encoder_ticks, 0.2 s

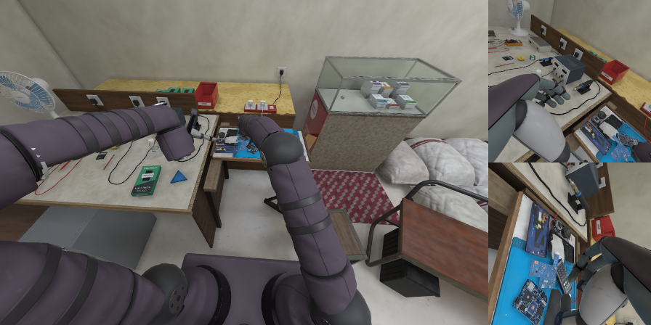R joints -39 61 -30 69 29 16 -69, 786 19 121, 43 -26 -87, 53 85 1, 8, tips 16 24 121, 16 60 123, 7 35 80, -9 32 70, -23 32 62. L joints -6 -8 3 124 98 -33 -36, 558 208 329, 67 -38 -64, -44 -89 7, 114, tips 15 24 137, 21 -109 141, 4 -109 141, -13 -110 136, -28 -111 118. Torso joints 430. Camera 51 6 752, 66 4 -75, 6 -100 0
1604,2746,1708,2838,2378,2225,1266,8,16,24,121,16,60,123,7,35,80,-9,32,70,-23,32,62,1975,1960,2086,3457,3165,1676,1640,114,15,24,137,21,-109,141,4,-109,141,-13,-110,136,-28,-111,118,430

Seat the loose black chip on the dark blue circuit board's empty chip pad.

1579,2732,1688,2847,2372,2241,1287,8,16,24,121,16,59,123,7,35,80,-9,32,69,-23,32,62,1974,1961,2086,3456,3164,1675,1641,114,15,24,137,21,-109,141,4,-109,141,-13,-110,136,-28,-111,118,430
